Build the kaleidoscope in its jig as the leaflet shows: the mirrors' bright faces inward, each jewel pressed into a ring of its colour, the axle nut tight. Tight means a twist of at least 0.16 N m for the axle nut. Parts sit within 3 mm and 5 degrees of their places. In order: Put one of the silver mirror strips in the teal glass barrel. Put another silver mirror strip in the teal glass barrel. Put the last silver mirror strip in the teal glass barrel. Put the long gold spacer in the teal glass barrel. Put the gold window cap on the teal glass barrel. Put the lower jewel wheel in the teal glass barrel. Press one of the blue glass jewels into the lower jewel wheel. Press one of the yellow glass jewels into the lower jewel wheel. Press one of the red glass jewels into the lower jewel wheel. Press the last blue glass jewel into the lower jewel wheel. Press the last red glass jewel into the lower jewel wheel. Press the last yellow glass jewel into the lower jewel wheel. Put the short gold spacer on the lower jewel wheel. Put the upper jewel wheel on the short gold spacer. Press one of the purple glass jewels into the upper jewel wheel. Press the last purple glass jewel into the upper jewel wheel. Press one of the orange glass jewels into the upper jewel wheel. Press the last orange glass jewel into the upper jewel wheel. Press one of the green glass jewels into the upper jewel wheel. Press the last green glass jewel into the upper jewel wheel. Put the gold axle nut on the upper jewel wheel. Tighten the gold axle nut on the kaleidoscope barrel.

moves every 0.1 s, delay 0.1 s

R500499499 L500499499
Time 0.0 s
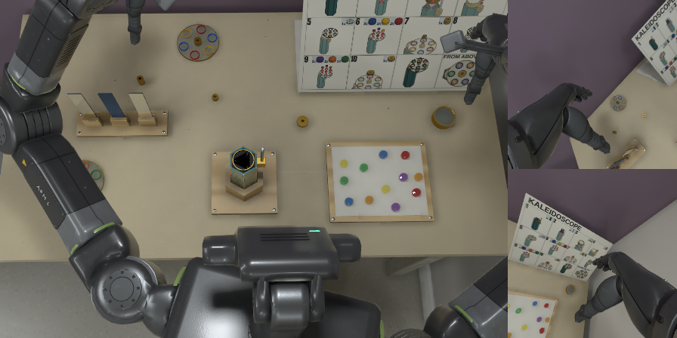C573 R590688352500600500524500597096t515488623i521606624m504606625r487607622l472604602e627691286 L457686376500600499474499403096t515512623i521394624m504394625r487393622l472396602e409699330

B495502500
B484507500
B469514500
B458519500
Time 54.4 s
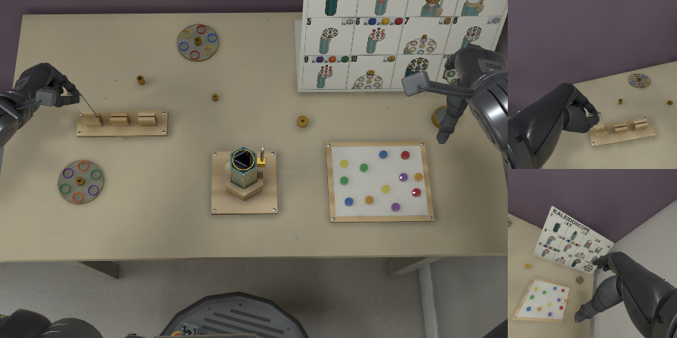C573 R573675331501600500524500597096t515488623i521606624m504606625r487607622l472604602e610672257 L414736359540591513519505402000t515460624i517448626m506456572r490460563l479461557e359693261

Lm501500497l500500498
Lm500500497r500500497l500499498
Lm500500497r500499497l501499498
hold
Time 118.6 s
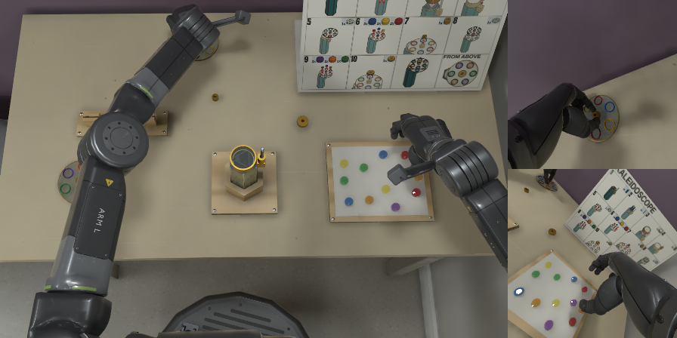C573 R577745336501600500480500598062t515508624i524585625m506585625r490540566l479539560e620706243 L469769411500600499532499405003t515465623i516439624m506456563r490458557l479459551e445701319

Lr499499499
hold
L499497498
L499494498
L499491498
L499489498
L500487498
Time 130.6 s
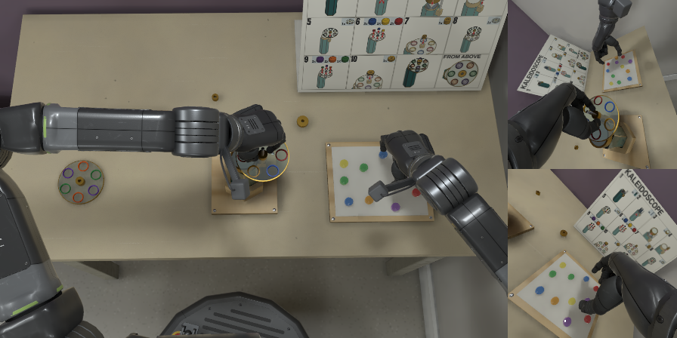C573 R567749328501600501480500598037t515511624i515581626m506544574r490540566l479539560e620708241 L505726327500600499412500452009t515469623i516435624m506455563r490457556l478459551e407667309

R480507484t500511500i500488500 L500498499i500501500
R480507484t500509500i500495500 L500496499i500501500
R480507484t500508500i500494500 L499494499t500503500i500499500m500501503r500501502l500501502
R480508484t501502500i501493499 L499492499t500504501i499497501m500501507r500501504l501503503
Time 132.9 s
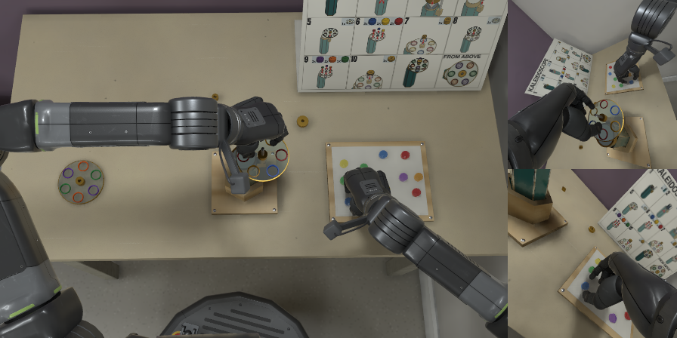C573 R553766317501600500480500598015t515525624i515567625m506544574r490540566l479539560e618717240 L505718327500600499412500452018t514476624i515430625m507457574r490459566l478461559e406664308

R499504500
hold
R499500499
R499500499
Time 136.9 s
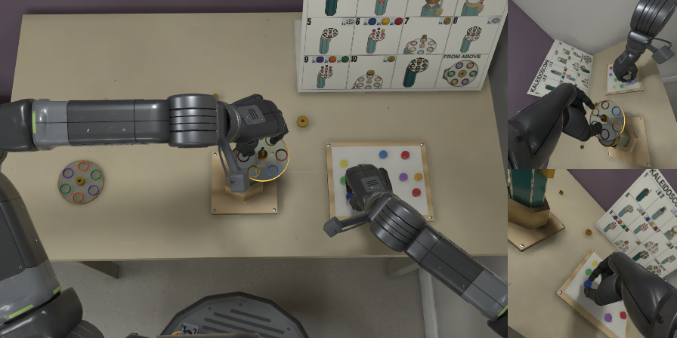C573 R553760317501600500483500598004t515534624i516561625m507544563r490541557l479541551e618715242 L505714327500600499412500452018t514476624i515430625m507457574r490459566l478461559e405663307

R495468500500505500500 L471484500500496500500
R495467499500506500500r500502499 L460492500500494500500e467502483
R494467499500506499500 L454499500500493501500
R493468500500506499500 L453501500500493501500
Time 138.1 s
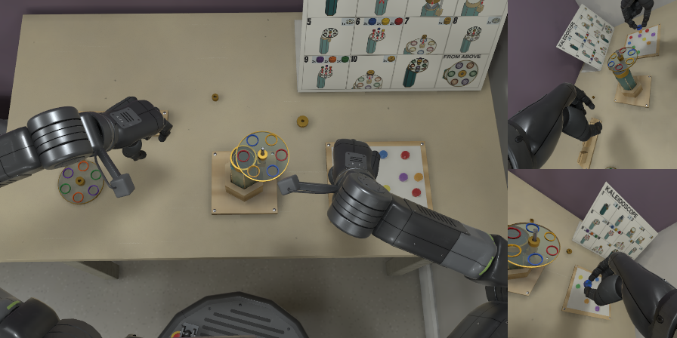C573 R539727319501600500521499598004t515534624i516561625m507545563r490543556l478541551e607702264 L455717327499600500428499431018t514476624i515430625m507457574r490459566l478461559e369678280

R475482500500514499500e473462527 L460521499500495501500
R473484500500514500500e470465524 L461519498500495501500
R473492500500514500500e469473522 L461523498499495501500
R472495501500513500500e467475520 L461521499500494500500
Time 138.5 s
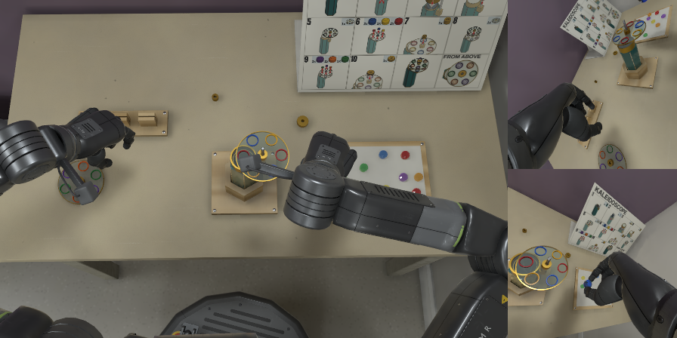C573 R528720319501600500540499592004t515534624i516561625m507545563r490543556l478541551e595687275 L437726326499600499433499426018t514476624i515430625m507457574r490459566l478461559e361690265

R472500501500512500500e465476518 L461521500500494500500
R471504500500513500500e463475516 L461521499500495500500
R473505500500512500500e466476512 L462521499500495501500
R479507500500509500500e471480508 L463523499501494501500
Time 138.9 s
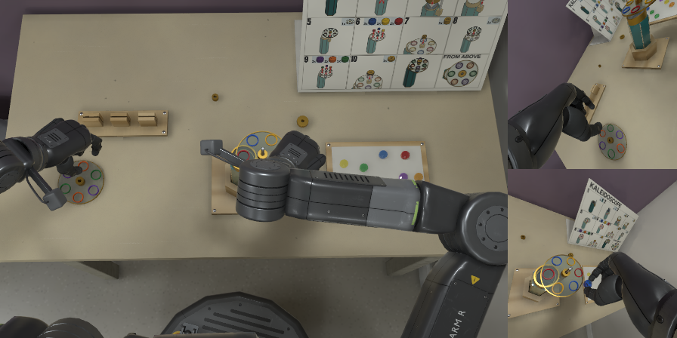C573 R516721319502600500556499583004t515534624i516561625m507545563r490543556l478541551e581677283 L421736326499600499439499421018t515476624i515430625m507457574r490459566l478461559e357699251

R488509499500506501500e482487504 L469527499501495500500
R495509499e491492501 L478531499
R500507499 L488533499500499501500
Rt501508497i501493498 L495533500
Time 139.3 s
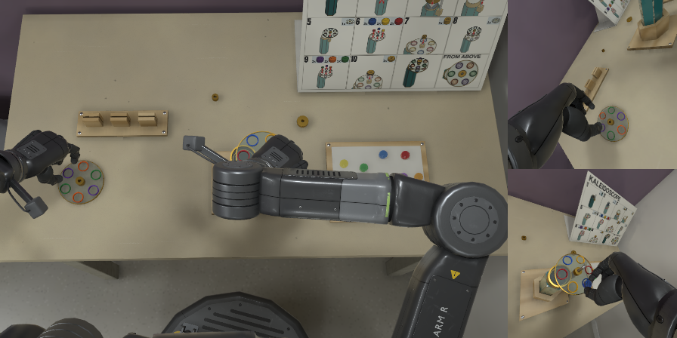C573 R511725319501600500563499578004t515534624i516561625m507545563r490543556l478541551e573671285 L409748325500600499444499417018t514476624i515430625m507457574r490459566l478461559e357705240

Rt501505498i500496499m500500501r500500501 L499528500
Rt501504499i500497499m500500502r500499502l501500502 L500521500
Rm500499503r500499503l501499502 L501513499
Rt500504499m500499503r500499503l501499502
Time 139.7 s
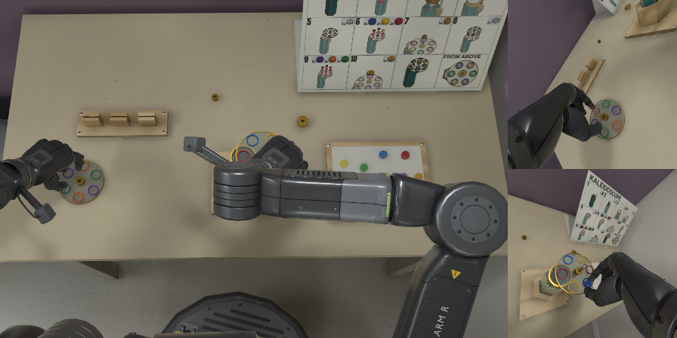C573 R511725319501600500562499578005t516533624i515562625m507545564r490543557l479541552e573671285 L408759325499600499444499417018t514476624i515430625m507457574r490459566l478461559e357704239

Rr500499502l500499502 L501500500
hold
R501500500
hold
hold
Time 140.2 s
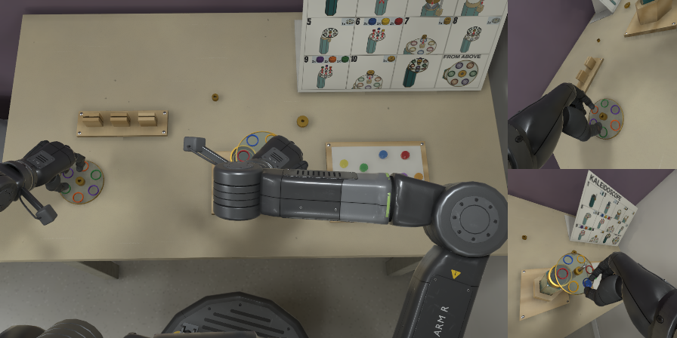C573 R511725319501600500562499578005t515533624i515562625m507544566r490541560l478540554e573671285 L408760325499600499444499417018t514476624i515430625m507457574r490459566l478461559e357704239

R501500500 L502499500
R502500500 L503499500
hold
hold
hold
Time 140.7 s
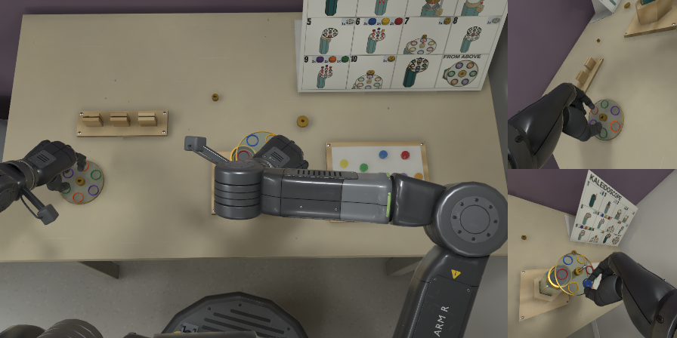C573 R511726320501600500562499578005t515533624i515562625m507544566r490541560l478540554e573671285 L408760325499600499444499417018t514476624i515430625m507457574r490459566l478461559e357704240

hold
R501499500e497494499
R501499501
R501498501e496489498
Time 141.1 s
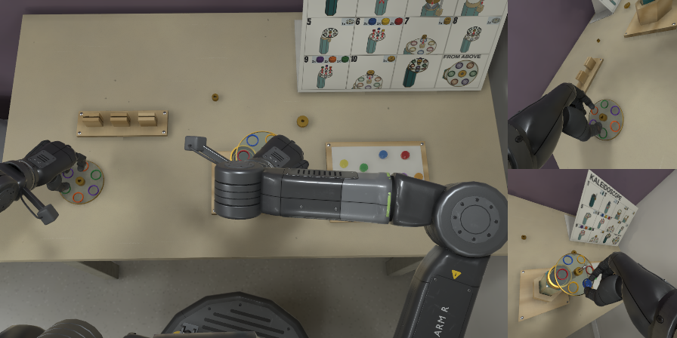C573 R511725320501600500562499578005t515533624i515562625m507544566r490541560l478540554e573669284 L408760325499600499444499417018t514476624i515430625m507457574r490459566l478461559e356703240

Le500503499
Re496488497 L501498500
R501501500
Ri501495499m500500501e495486497
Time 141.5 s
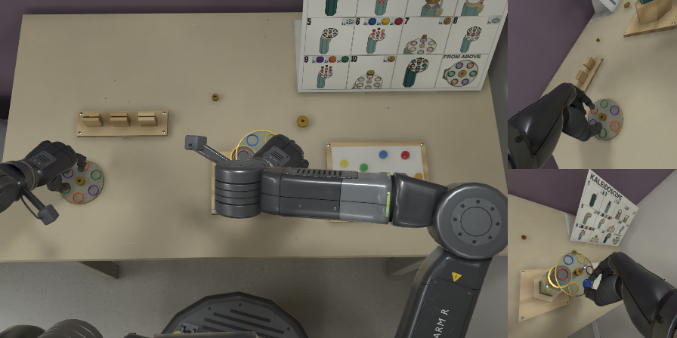C573 R511726320501600500562499578005t515533624i515562625m507544566r490541560l478540554e572667284 L408760325499600499444499417018t514476624i515430625m507457574r490459566l478461559e357703240

R501501499500500500500t500505499 Le500501499
R501500499e497493498
Rl500501499 Le501507498
R501498500m500500499e498496499
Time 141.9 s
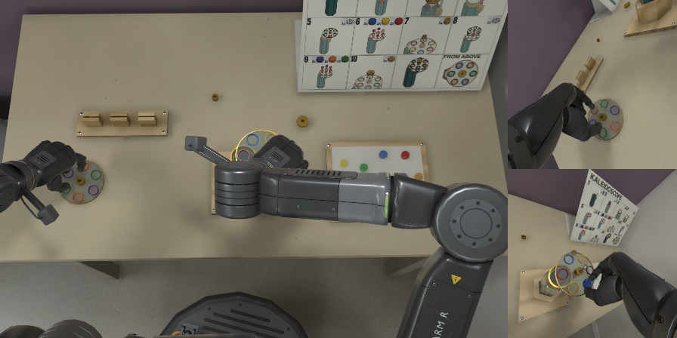C573 R511726320501600500562499578004t515534624i516562625m507544567r490541560l478540554e571664283 L408761325499600499444499417018t514476624i515430625m507457574r490459566l478461559e357704240

R501500500 Le499496500
R502504499
R501498500 L501499501e500502500
hold
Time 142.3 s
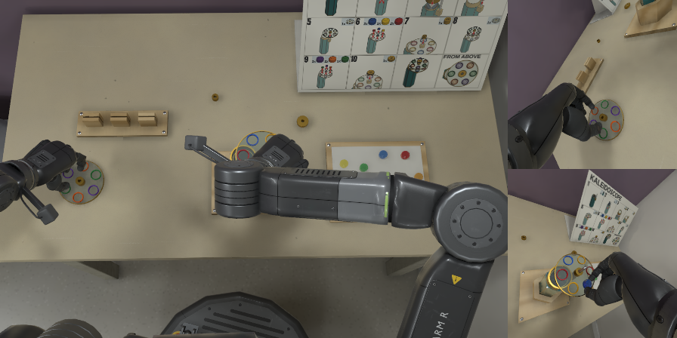C573 R511726320501600500562499578004t515534624i516562625m507544566r490541560l478541554e571663282 L408760326499600499444499417018t514476624i515430625m507457574r490459566l478461559e357704240

hold
L501497500
hold
hold
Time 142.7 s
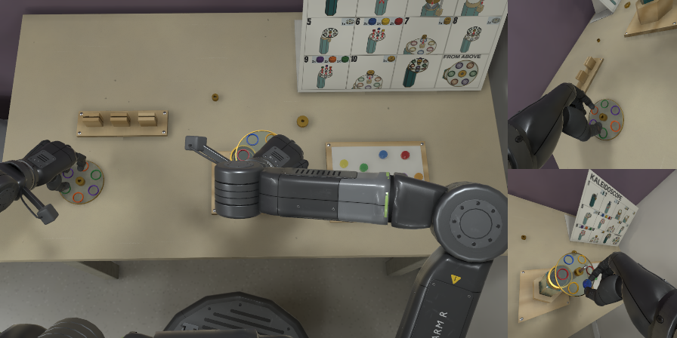C573 R511727320501600500562499578004t515534624i516562625m507544566r490541560l478541554e571664283 L408761326499600499444499417018t514476624i515430625m507457574r490459566l478461559e357705240

R501500500t501507498i501493498m500501500r500501499
R501502500t501511497i501489497m500501499r500501498l501500499
R501503500m500501498l500501498
R501504499t502512497m500501497r500501498
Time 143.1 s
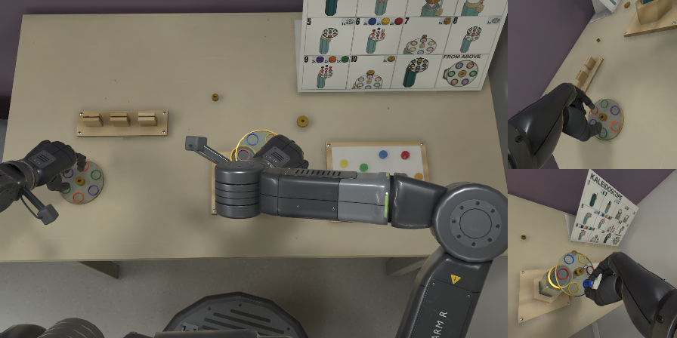C573 R511727320501600500562499578004t514534624i515561625m507544566r490542558l479541553e571664283 L408761325499600499444499417018t515476624i515430625m507457574r490459566l478461559e357705240

R501505499t503514496i502487496r500501498
Rt503516495i502485495 L501499500
R501504500t503517494i503483494
Rt503519493i503482493
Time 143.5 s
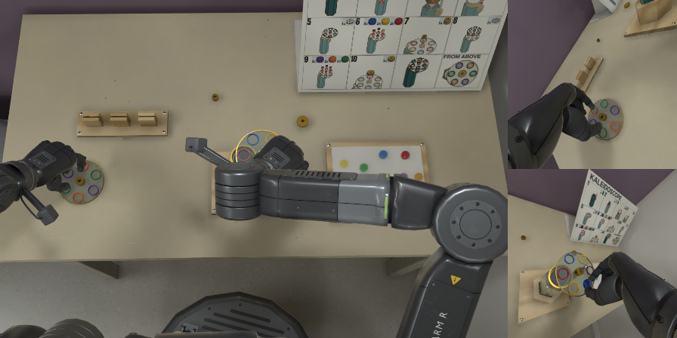C573 R511727320501600501562499578004t514534624i515561625m507545563r490543556l478542551e571664283 L408761325499600499444499417018t514476624i515430625m507457574r490459566l478461559e357705240

Rt504519493
hold
Rl500500499
hold
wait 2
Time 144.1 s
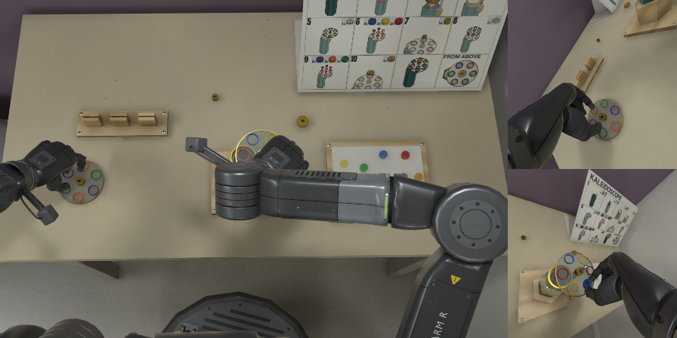C573 R511727320501600501562499578004t514534624i516561625m507545563r490543556l478542551e571664283 L408761325499600499444499417018t515476624i515430625m507457574r490459566l478461559e357705240

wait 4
R501501500t502510497i501491497
R501502500t500499500i500499500
Ri500501500
R501501500t500499500i500502500
R500499499t500499500i500503500
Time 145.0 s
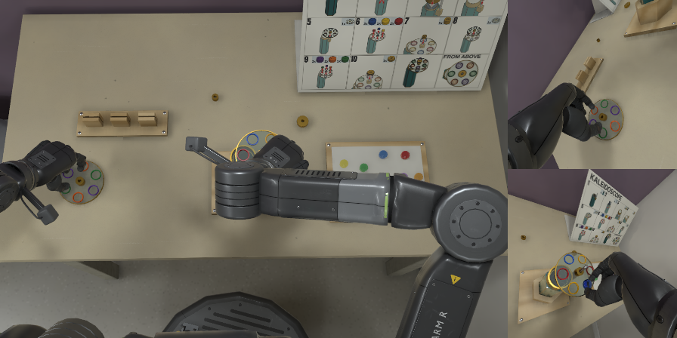C573 R511727320501600500562499578006t514532624i515561625m507545563r490543556l478542551e571664283 L408761325499600499444499417018t514476624i515430625m507457574r490459566l478461559e357705240

R500497499t501498500i500503500
R501493500
R501490500t500499500
R501491499t500498500m500499503r500499502l500499501
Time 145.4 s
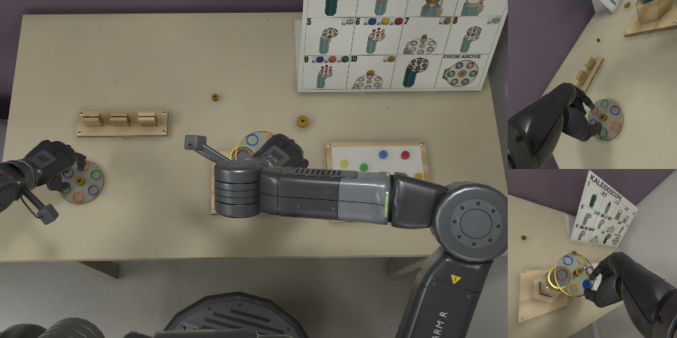C573 R511725320501600500562499578009t515531624i516565625m507545563r490543556l478542551e571663282 L408761326499600499444499417018t515476624i515430625m507457574r490459566l478461559e357705240

R501495499m500499507r500500504l501497503
Rm500498507r500499505l500499504
Rm500498505r500499503l501499503
R501499499t501499500m499499504r500497504l501499506
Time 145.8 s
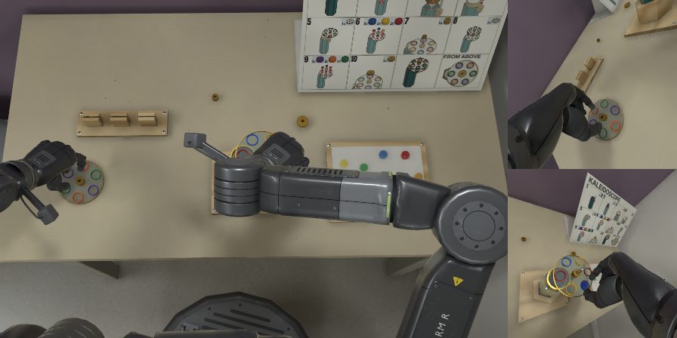C573 R511724320501600500562499578010t514529624i516565625m507543570r490542560l478540554e571663282 L408761325499600499444499417018t514476624i515430625m507457574r490459566l478461559e357705240

Rr500498504
hold
Rm500501502r500500502
Rr500500502
R501499499
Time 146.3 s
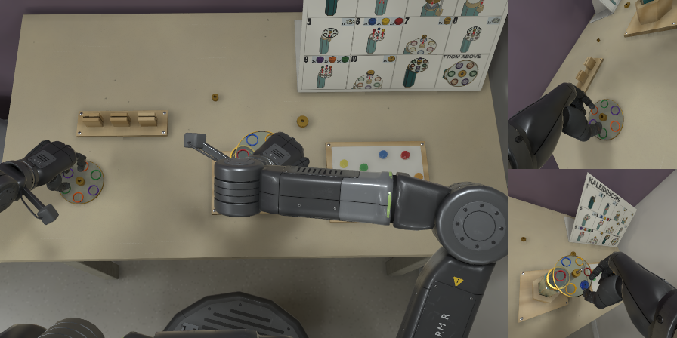C573 R511724320501600500562499578011t515528624i516565625m506543573r490540565l479539559e572662282 L408761325499600499444499417018t514476624i515430625m507457574r490459566l478461559e357705240

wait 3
R501499500t500505500i500497500
R501499501
hold
R501500501t500504500i500497500
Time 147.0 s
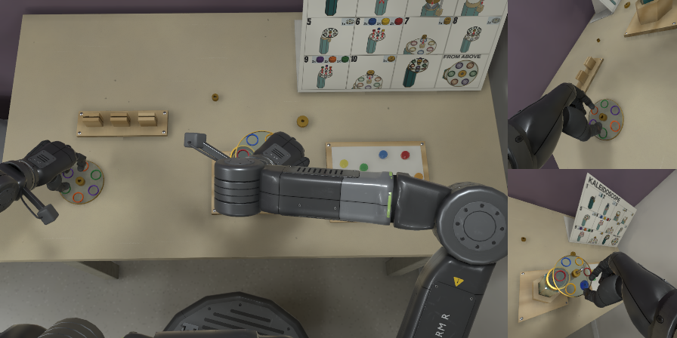C573 R511723320501600500562499578006t515532624i516563625m506543574r490540566l479539559e572662282 L408761325499600499444499417018t514476624i515430625m507457574r490459566l478461559e357705240

Rt500504500
Rt500504500i500497500
R501499500t500504500i500497500
Rt500504500i500497500
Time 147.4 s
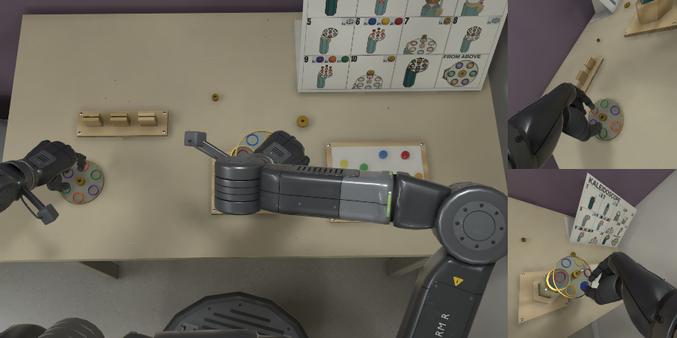C573 R511724321501600500562499578000t515536624i516560625m506543574r490540566l479539559e572663282 L408761326499600499444499417018t514476624i515430625m507457574r490459566l478461559e357705240

Rt499504500i500497500
Rt499504500i500497500
Rt500504500i501496500
R501501499
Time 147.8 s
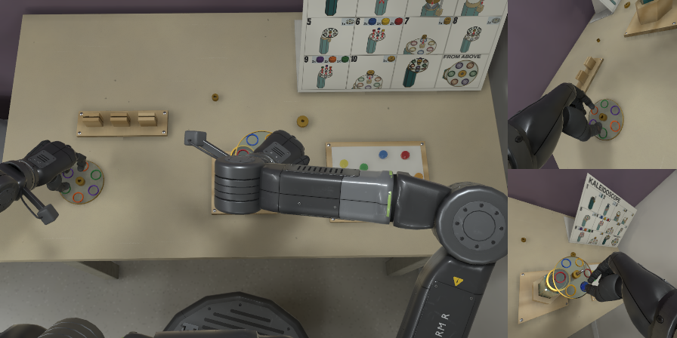C573 R511723321501600500562499578000t515540624i516557625m506543574r490540566l479539559e572663282 L408761325499600499444499417018t515476624i515430625m507457574r490459566l478461559e357705240

R501504499i500496500
R501506499i500496500
R501505499t500502499i500498499
R501506499t501508497i501493497m500500499r500500499
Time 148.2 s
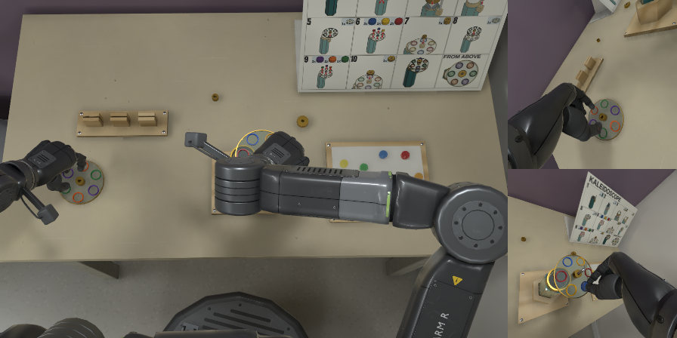C573 R511725321501600500562499578000t515542625i516554626m506543574r490540566l479539559e572663282 L408761325499600499444499417018t515476624i515430625m507457574r490459566l478461559e357705240

Rm500500497r500500497l500501498
hold
Rm500500497r500500497l500500498
Rm500500498r500501498l500500498
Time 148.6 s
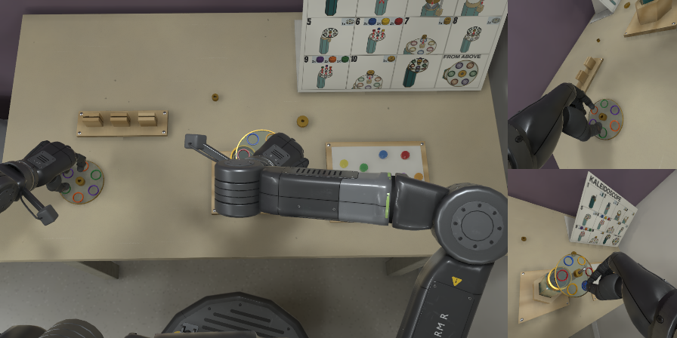C573 R511725320501600500562499578000t514543624i516554625m506544571r490540563l479539557e572663282 L408761325499600499444499417018t514476624i515430625m507457574r490459566l478461559e357705240

Rm500500498
Rr500501499l500501499
hold
R501496500t501505498i501495498
R501490501t501496500i500502499m500500502r500499502l500500501
R505484502500498500500t501486500i499511500m500499503r500499503l500499503
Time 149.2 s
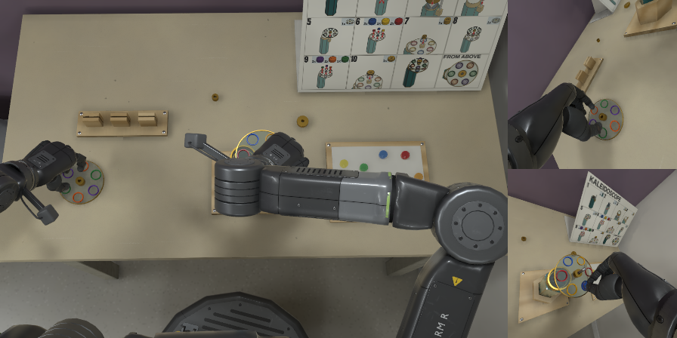C573 R511724321501600500562499578000t514542624i516554625m506544569r490541562l479540556e571663282 L408761326499600499444499417018t514476624i515430625m507457574r490459566l478461559e357705240

R511482502500494500500t501483501i499514501m500500505r500499503
R517484502500490500500i499512501m500500502l500499503
R523492504500486500500m500501502r500500502
R527499505500484500500
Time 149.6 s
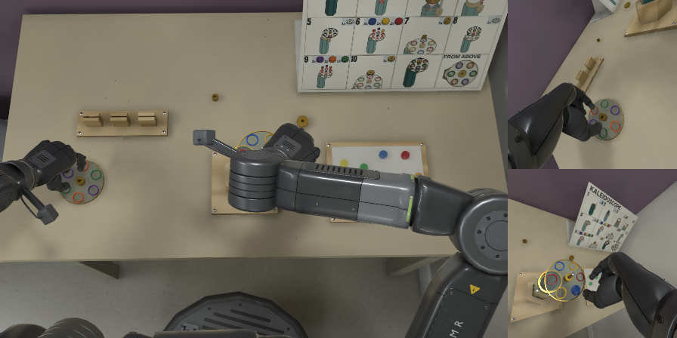C573 R516718322502600500554499584013t515527625i515567626m506543573r491540565l478539559e577661279 L408761325499600499444499417018t514476624i515430625m507457574r490459566l478461559e357705240

R528501506500484500500m500500501
R527501506500484500500
R527503506500484500500
R526507506500484500500
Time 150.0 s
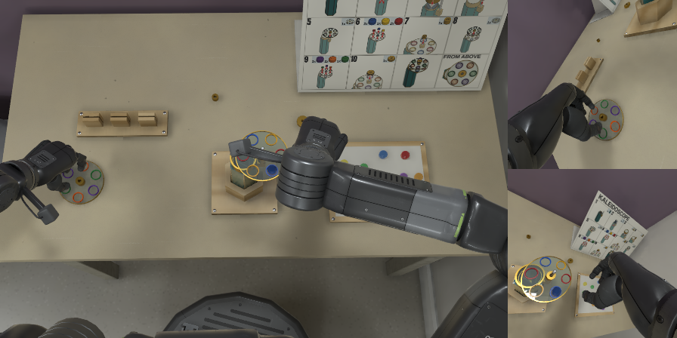C573 R527719325502600500532499595016t515525625i515568626m506544574r491540566l478539560e591664272 L408761326499600499444499417018t514476624i515430625m507457574r490459566l478461559e357705240

R525513507500484501500
R524521509500484501500
R523528511500485500500
R522533513500485500500
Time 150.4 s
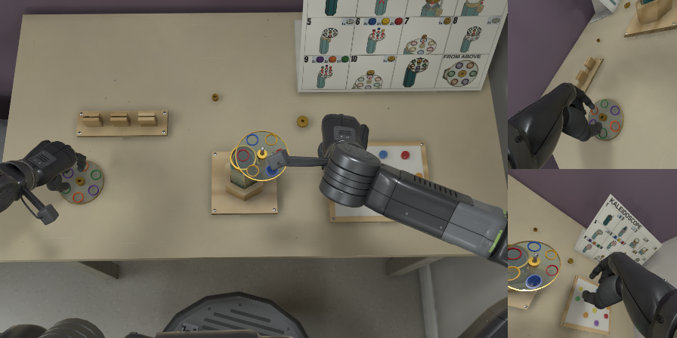C573 R538727329502600500507500600016t515525625i515568626m506544574r490540566l478539560e605674264 L408761325499600499444499417018t514476624i515430625m507457574r490459566l478461559e357705240

R521536513501485500500
R522537513501485501500
R523536512500485501500
R522535511500486500500e509517492
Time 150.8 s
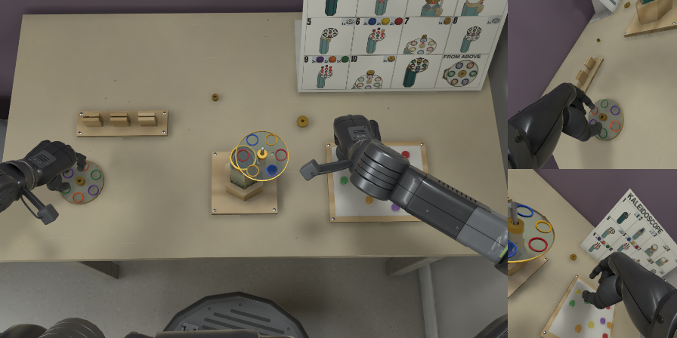C573 R545741334501600500488500599016t515525625i515568626m506544574r490540566l478539560e610682261 L408761326499600499444499417018t514476624i515430625m507457574r490459566l478461559e357705240

R519537510500487500500
R513536507501490500500
R507532504
R503527501
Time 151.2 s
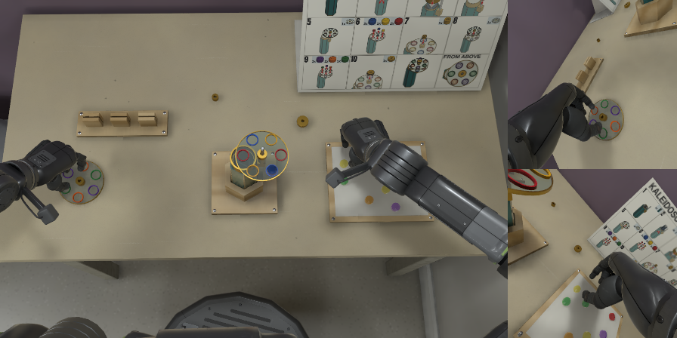C573 R551756338501600500471500596016t515525625i515568626m506544574r490540566l478539560e613690259 L408761326499600499444499417018t514476624i515430625m507457574r490459566l478461559e357706239

R501520499
R501513499
hold
hold
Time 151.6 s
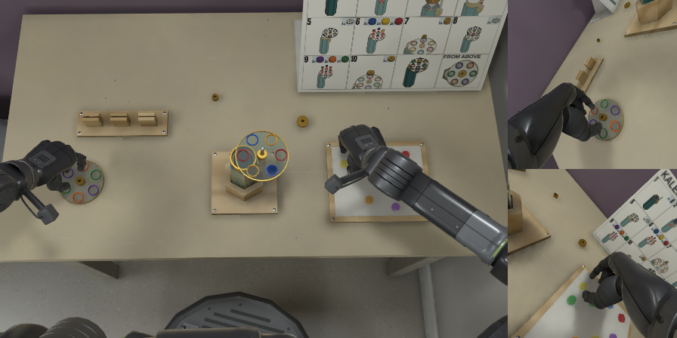C573 R552764338501600501471500596016t515525625i515568626m506544574r490540566l478539560e612695259 L408761326499600499444499417018t514476624i515430625m507457574r490459566l478461559e357706239

hold
R500501499
R500503499
R499504499
R500505499
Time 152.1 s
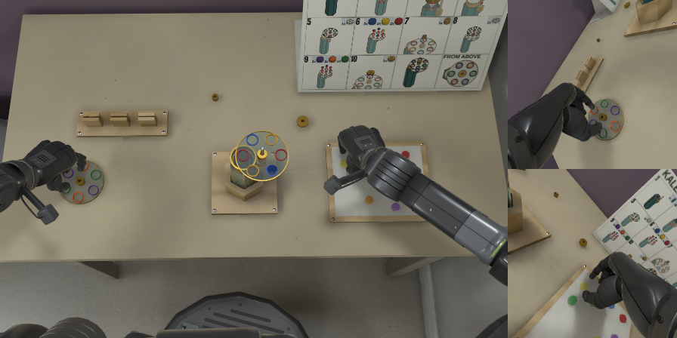C573 R551765338501600501472500596016t515525625i515568626m506544574r490540566l478539560e612695259 L408761326499600499444499417018t515476624i515430625m507457574r490459566l478461559e357706239

R500505499
R500505499
R500503499
R501502499
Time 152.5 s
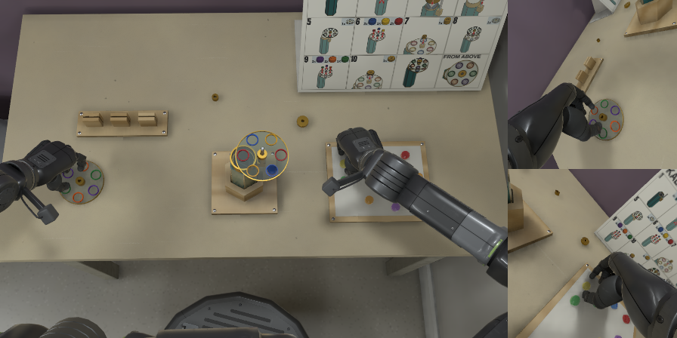C573 R551767338501600501472500596016t515525625i515568626m506544574r490540566l478539560e612697260 L408761326499600499444499417018t514476624i515430625m507457574r490459566l478461559e357706239

R501501500
R501501500
R500501499
hold
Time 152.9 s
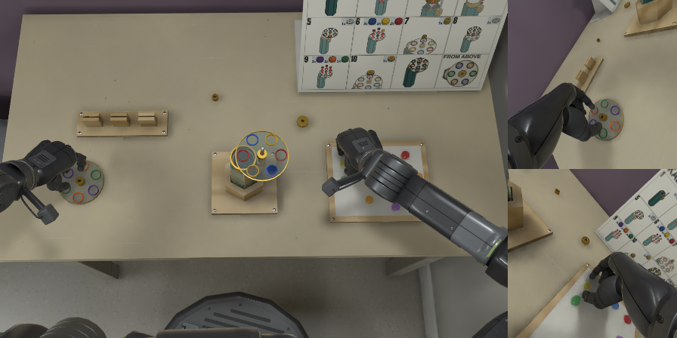C573 R551768338501600501472500596016t515525625i515568626m506544574r490540566l478539560e612697260 L408761326499600499444499417018t514476624i515430625m507457574r490459566l478461559e357706239

hold
R501501499
hold
R501499499
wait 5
Rt500502500i500499500
R501498500t500507500i500495500
R501497500
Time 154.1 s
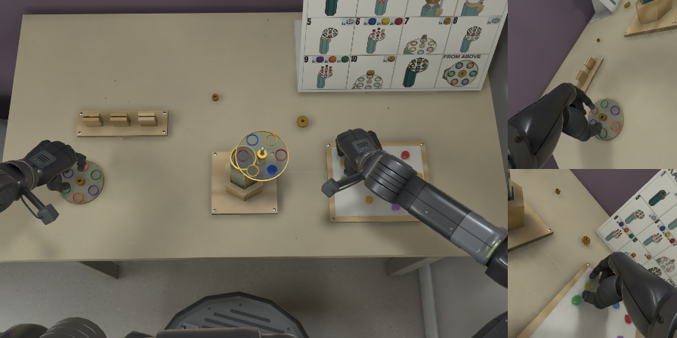C573 R551768338501600501472500596015t515526625i515568626m506544574r490540566l478539560e612697260 L408761326499600499444499417018t515476624i515430625m507457574r490459566l478461559e357706239

Rt500506500i500494500
Rt499506500i500494500
Rt499505500i500494500
Rt500502499i500497499
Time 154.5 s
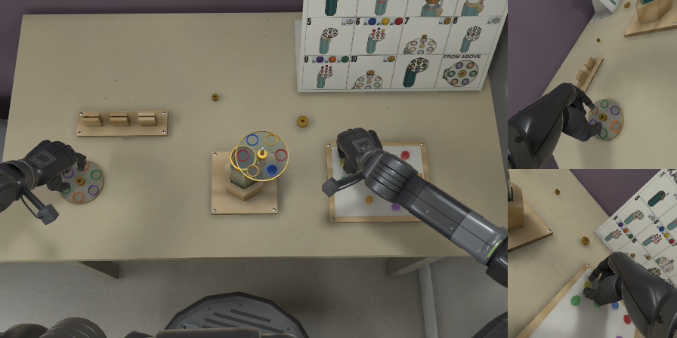C573 R551768338501600501472500596005t515533625i515562626m506543574r490540566l478539560e612697260 L408761326499600499444499417018t514476624i515430625m507457574r490459566l478461559e357706239

Rt501508497i501492497m500500499r500500499l501500499
R501500499t501510496i501491496m500500497r500500497l501500497
Rt501508497i501493498
Rt501508498m500500497r500500497
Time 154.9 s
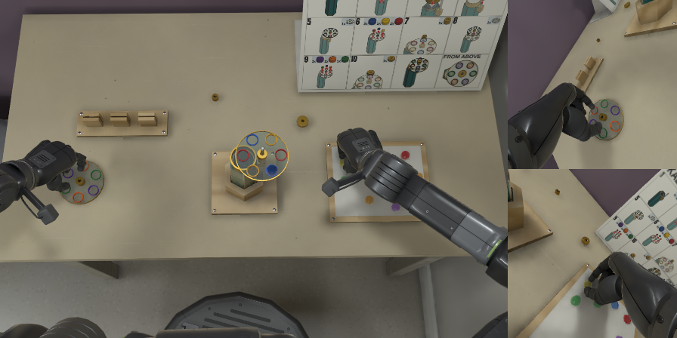C573 R551768338501600501472500596003t515534624i516560625m506544573r491540565l479539559e612697260 L408761326499600499444499417018t514476624i515430625m507457574r490459566l478461559e357706239

Rt501506499i501495499
Rt500502500i500498500m500500501r500500501
Rt500499500i500500499l500500501
Rt500498500i500501500
Rt500498500i500502500
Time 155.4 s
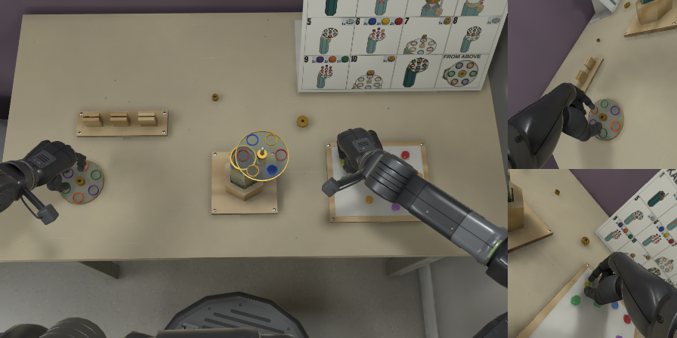C573 R551767338501600501472500596004t515534625i515561625m507544572r491540564l479539557e612697260 L408761325499600499444499417018t514476624i515430625m507457574r490459566l478461559e357706239

Rt500497500i500503500
Rt500497500i500503500
Rt500497500
Rt500497500m500500501r500500501l500500501
